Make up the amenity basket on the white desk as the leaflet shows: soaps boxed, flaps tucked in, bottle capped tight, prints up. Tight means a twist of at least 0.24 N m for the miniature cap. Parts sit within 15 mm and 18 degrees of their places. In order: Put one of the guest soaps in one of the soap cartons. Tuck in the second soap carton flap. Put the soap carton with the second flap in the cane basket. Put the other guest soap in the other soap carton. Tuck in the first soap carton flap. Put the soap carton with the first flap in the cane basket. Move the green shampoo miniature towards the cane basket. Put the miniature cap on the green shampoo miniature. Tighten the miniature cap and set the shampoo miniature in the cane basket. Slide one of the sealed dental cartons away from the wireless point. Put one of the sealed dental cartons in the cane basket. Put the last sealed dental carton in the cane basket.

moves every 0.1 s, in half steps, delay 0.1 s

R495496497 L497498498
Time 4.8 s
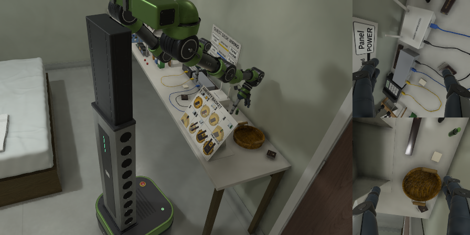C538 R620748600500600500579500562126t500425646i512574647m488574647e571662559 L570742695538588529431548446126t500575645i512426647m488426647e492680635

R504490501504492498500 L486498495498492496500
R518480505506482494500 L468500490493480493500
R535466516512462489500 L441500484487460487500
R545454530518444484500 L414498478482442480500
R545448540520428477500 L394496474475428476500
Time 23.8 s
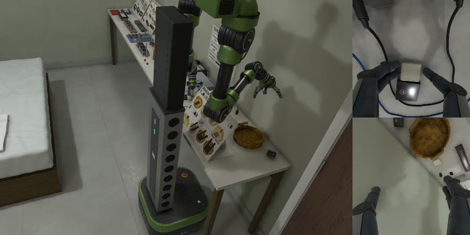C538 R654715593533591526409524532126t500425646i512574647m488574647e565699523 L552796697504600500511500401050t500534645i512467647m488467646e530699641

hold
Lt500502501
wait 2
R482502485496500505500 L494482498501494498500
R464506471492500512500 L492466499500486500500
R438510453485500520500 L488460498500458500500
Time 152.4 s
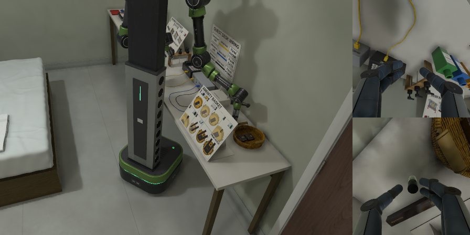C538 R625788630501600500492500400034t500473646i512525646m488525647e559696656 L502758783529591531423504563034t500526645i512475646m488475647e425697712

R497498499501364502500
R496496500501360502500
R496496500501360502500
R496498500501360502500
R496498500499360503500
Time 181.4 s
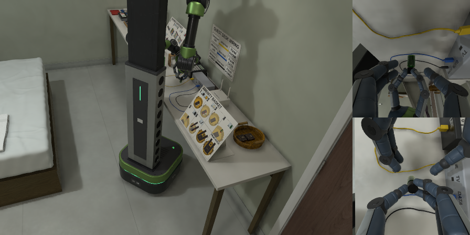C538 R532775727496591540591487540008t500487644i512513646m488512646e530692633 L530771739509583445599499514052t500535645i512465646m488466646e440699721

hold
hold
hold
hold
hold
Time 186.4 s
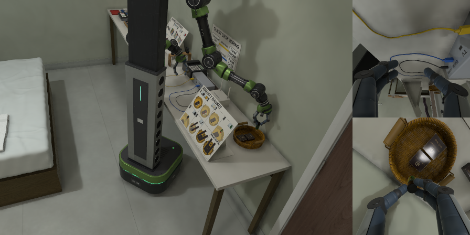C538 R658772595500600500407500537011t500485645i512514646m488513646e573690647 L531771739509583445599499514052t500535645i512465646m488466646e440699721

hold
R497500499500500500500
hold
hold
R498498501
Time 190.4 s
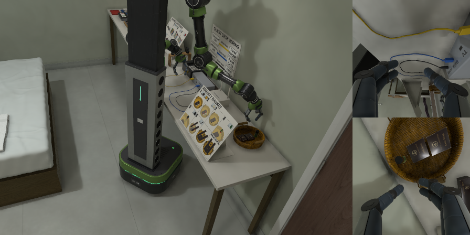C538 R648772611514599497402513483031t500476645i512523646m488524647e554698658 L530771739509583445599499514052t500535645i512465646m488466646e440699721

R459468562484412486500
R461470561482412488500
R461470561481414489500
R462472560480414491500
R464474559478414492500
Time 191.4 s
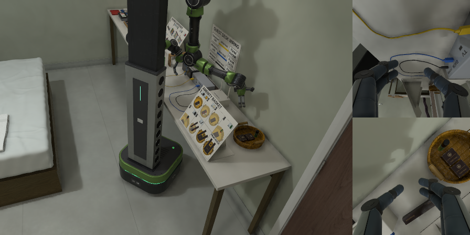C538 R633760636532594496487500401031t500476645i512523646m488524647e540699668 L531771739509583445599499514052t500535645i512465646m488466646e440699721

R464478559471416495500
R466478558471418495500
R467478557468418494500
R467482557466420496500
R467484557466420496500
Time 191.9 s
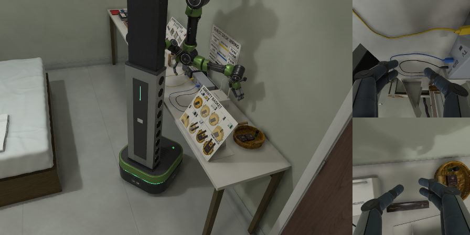C538 R627756647538592497540480410031t500476645i512523646m488524647e535699671 L530771739509583445599499514052t500535645i512465646m488466646e440699721

R469486558466420498500
R470486557465420497500
R470488557463420498500
R470488557463420498500
R472488556463420498500
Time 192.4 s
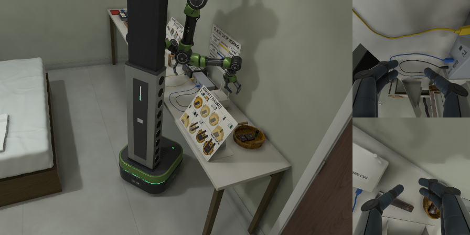C538 R620753661543590497582459461031t500476645i512523646m488524647e525698671 L530771739509583445599499514052t500535645i512465646m488466646e440699721

R473488558463420498500
R473488558461422499500
R473488553464426499500
R481490536474448500500
hold
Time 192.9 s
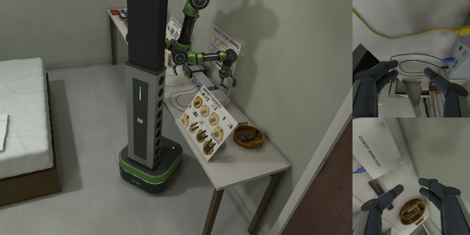C538 R615751673546589498587455522031t500476645i512523646m488524647e519697665 L530771739509583445599499514052t500535645i512465646m488466646e440699721

R496498505496490500500
hold
hold
hold
R489496519487474499500
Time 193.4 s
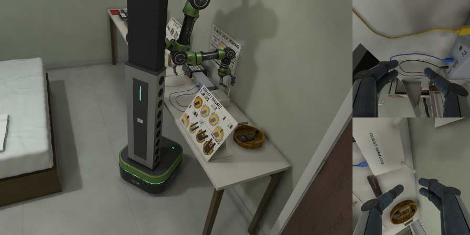C538 R614751674546589498585457530031t500476645i512523646m488524647e519697665 L530771739509583445599499514052t500535645i512465646m488466646e440699721

R480492539476450499500
R473490553464430499500
R473490558462424500500
R472492556461422502500
R474494555461420502500
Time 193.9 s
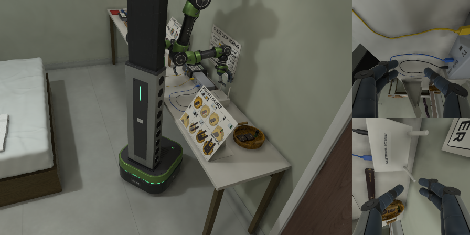C538 R610749683547588498565466568031t500476645i512523646m488524647e518696658 L530771739509583445599499514052t500535645i512465646m488466646e440699721

R475494557461420502500
R475494557461420502500
R474494559461422502500
R474494559461422502500
R474496559463422502500
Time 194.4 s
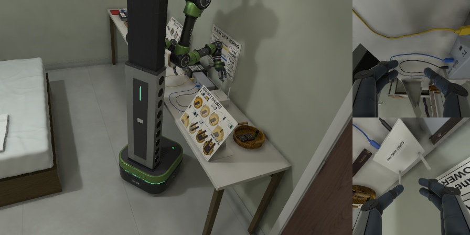C538 R605748695546589499516492598031t500476645i512523646m488524647e522696651 L530771739509583445599499514052t500535645i512465646m488466646e440699721

R476498558463420502500
R477498560464420504500
R477498560464420504500
R478498562464420504500
R479500563466420506500
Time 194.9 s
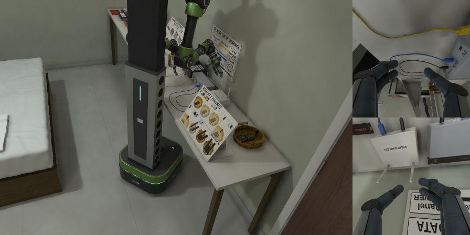C538 R600748708544590501459518589031t500476645i512523646m488524647e528696647 L530771739509583445599499514052t500535645i512465646m488466646e440699721

R478502566466418506500
R478504566468418506500
R478506569468418506500
R479506571471418507500
R478508573472416508500
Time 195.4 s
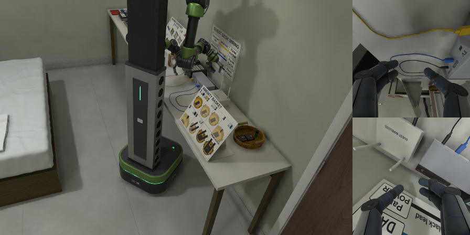C538 R596749721539592503420532551031t500476645i512523646m488524647e531697647 L530771739509583445599499514052t500535645i512465646m488466646e440699721

R477510575476416511500
R476512582479416511500
R476516589483418514500
R478528602488424518500
R479540611492436522500
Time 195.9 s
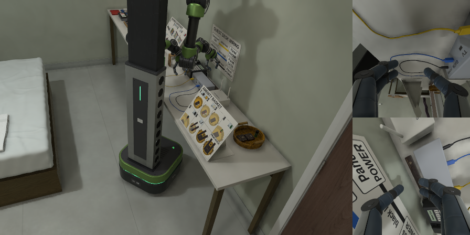C538 R591752740528596506406528484031t500476645i512523646m488524647e534698652 L530771739509583445599499514052t500535645i512465646m488466646e440699721

R483556611499458524500
R489566597505478526500
R494564568506492520500
R498552537504498514500
R497532514
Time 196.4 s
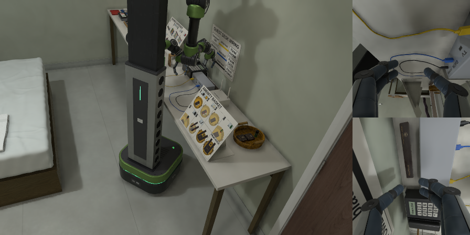C538 R588763759512599510409515461031t500476645i512523646m488524647e538699665 L530771739509583445599499514052t500535645i512465646m488466646e440699721

hold
hold
hold
hold
Ri500500501
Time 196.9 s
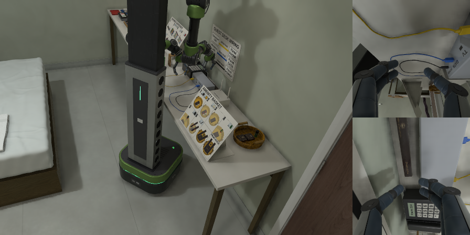C538 R588767761509599511409512461031t500476645i512523646m488524647e539699667 L530771739509583445599499514052t500535645i512465646m488466646e440699721

Rt500510502i500497502m500497502
Rt500530501i500494506m500496506
Rt500548493i500489508m500491508
Rt500551484i500487506m500486505
Rt500536484i500490502m500488502
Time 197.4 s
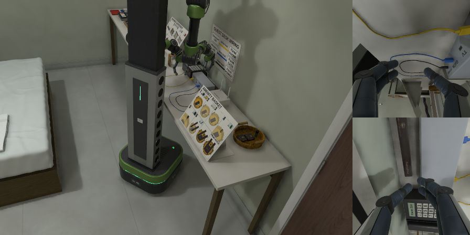C538 R588767761509599511409512461000t500512645i512518655m488520655e539699667 L530771739509583445599499514052t500535645i512465646m488466646e440699721

Ri500491500
Rt500521486
Rt500519487m500489499
R500500500500502500500t500516489i500488498
R500500500503514501500t500517488
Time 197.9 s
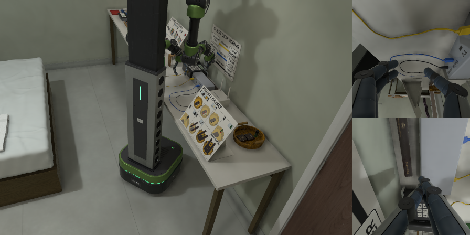C538 R588767761509599511409512461000t500523643i512524658m488524657e539699667 L530771739509583445599499514052t500535645i512465646m488466646e440699721

R500500504503530501500t500515489i500488499m500488499
R502502506505552504500t500517488i500487498m500489499
R502504511506568506500t500515489i500488498m500489499
R502508511508580505500t500517487i500487498m500490499
R502508511508584505500t500516489i500487498
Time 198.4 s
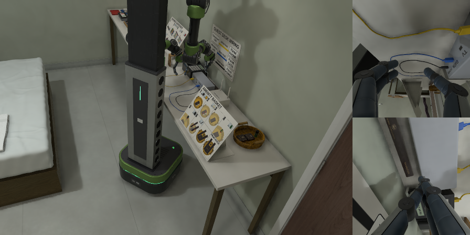C538 R588768762509599511402511485000t500522643i512523657m488525658e540699672 L530771739509583445599499514052t500535645i512465646m488466646e440699721

R502508511508586505500t500517488m500489499
R502508511509586506500m500489499
R502510511509586506500t500516489
R504512509509584506500t500517487
R504514509509584506500t500516489
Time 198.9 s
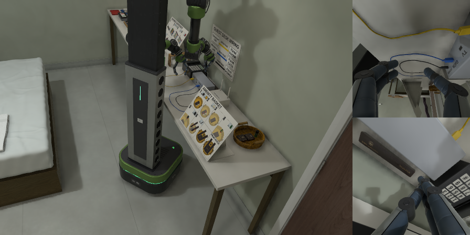C538 R589770765512599511414505550000t500522643i512523657m488525658e544697688 L530771739509583445599499514052t500535645i512465646m488466646e440699720

R504516509510584505500t500518487
R502516511510580505500t500516488
R501516509508570505500t500517488
R503522505505548504500t500516489
R504532502t500517488
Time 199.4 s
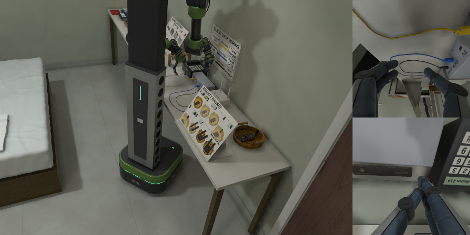C538 R590774767515598510454498589000t500522643i512523657m488525658e548694699 L530771739509583445599499514052t500535645i512465646m488466646e440699720

R504546500t500516489
R504554500t500517488
R506558501t500516489
R507560503t500517488
R507556503t500515489
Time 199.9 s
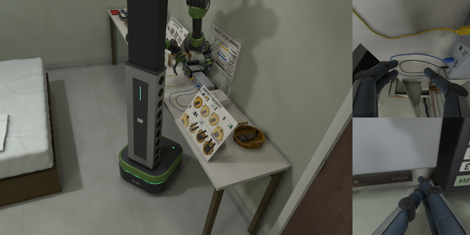C538 R591784768515598510461497592000t500523643i512523657m488525658e551691706 L530771739509583445599499514052t500535645i512465646m488466646e440699720

R506550501t500517488
R503536501t500516489
R500524500t500517488
R499512498t500515489
Rt500517488
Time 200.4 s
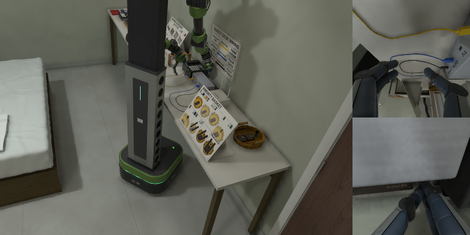C538 R592793768515598510460497592000t500523643i512523657m488525658e554687713 L530771739509583445599499514052t500535645i512465646m488466646e440699720

Rt500516489
Rt500517488
Rt500515489
Rt500517488
R500498496500504500500t500515489
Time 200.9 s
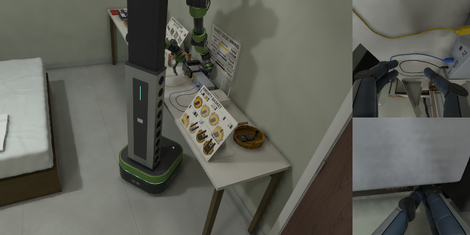C538 R592794768515598510460497592000t500523643i512523657m488525658e554687713 L530771739509583445599499514052t500535645i512465646m488466646e440699720

R499500491502510499500t500517488
R500500486500512500500t500516489
R503500479t500517488
R507498474497504499500t500515489
R513498465496500498500t500517488
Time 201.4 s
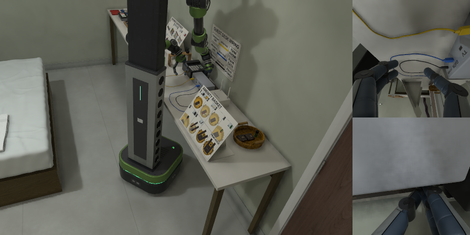C538 R593794766515598509465497594000t500523643i512523657m488525658e554688711 L530771739509583445599499514052t500535645i512465646m488466646e440699720

R517498456493500497500t500515489
R521496448491500497500t500517488
R525496439487500494500t500515489
R529494434484500494500t500517488
R527496431484500494500t500515489
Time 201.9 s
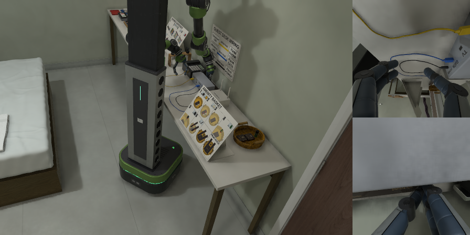C538 R597794756518598503466504594000t500522643i512523657m488525658e554691704 L530771739509583445599499514052t500535645i512465646m488466646e440699720

R527494431484500494500t500517488
R525496432481500493500t500515489
R526496433480500491500t500517488
R526496433480500491500t500515489
R525496432478500492500t500517488
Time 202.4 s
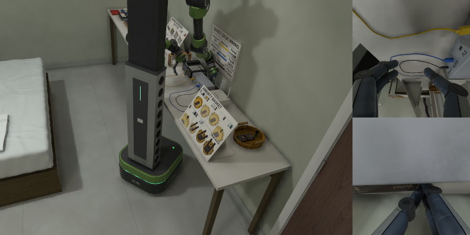C538 R602793743522597492466516593000t500523643i512523657m488525658e554693700 L530771739509583445599499514052t500535645i512465646m488466646e440699720

R523496433478500492500t500515489
R525496432478500492500t500517488
R525496432478500492500t500515489
R524498434478500492500t500517488
R523498440480500491500t500515489
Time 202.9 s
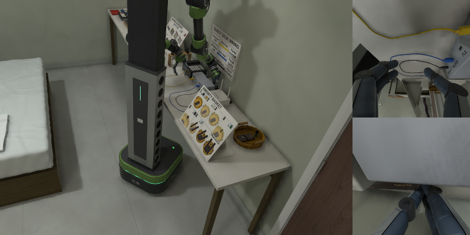C538 R608792729527594477467531589000t500523643i512523657m488525658e554694697 L530771739509583445599499514052t500535645i512465646m488466646e440699720

R522500445480500491500t500517488
R521500451483500492500t500515489
R518498458484500494500t500517488
R513498465487500494500t500515489
R510498475t500517488
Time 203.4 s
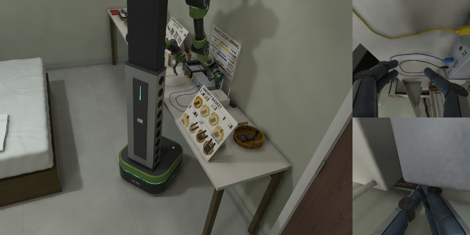C538 R613792718531588465469544584000t500523643i512523657m488525658e556693697 L530771739509583445599499514052t500535645i512465646m488466646e440699720

R505500482t500515489
R502500492497500499500t500517488
Rt500515489
Rt500517488
Rt500515489
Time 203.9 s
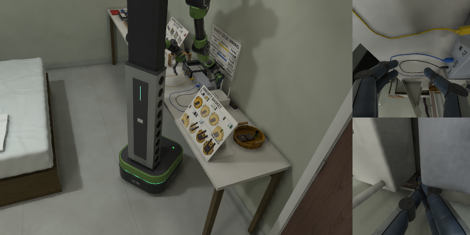C538 R615792715533586462470548582000t500523643i512523657m488525658e557693698 L530771739509583445599499514052t500535645i512465646m488466646e440699720

Rt500517488
R497496499t500515489
R494478502t500517488
R487454506502500499500t500515489
R483420511506500498500t500516488
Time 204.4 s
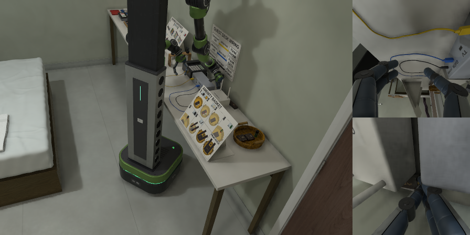C538 R615791715532586461470548582000t500523643i512523657m488525658e557693697 L530771739509583445599499514052t500535645i512465646m488466646e440699720

R480392510511502498500t500515489
R484370508519504497500
R488360500530508495500t500516489
R494360490543516493500
R500364481555524493500
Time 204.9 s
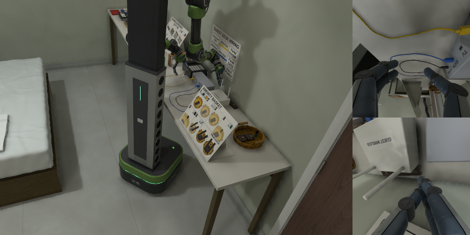C538 R612770717533589470472540587000t500523643i512523657m488524658e546698680 L530771739509583445599499514052t500535645i512465646m488466646e440699720

R505376471565532494500t500516488
R511390462571536495500t500515489
R514412448573540498500t500516488
R518432436573544503500t500515489
R525456420571548507500t500516489
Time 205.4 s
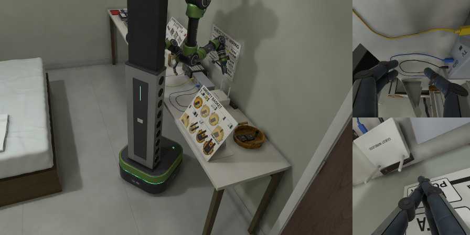C538 R613744711533594509496491600000t500523643i512523657m488524658e532699662 L530771739509583445599499514052t500535645i512465646m488466646e440699721

R531478408567550512500
R536506396560550516500
R538530390551548520500t500515489
R537554388537542521500t500516488
R537568391526538522500t500515489
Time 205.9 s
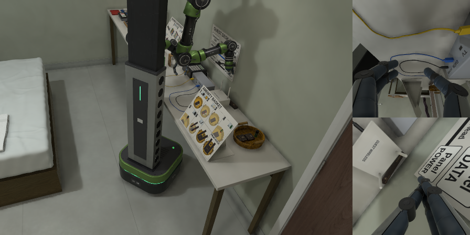C538 R621744692532586539533451581000t500523643i512523657m488524658e526698666 L530771739509583445599499514052t500535645i512465646m488466646e440699721

R535584399514530517500
R531596408505526516500
R527608421498518511500
R524616434491512508500t500516489
R520616454486506504500
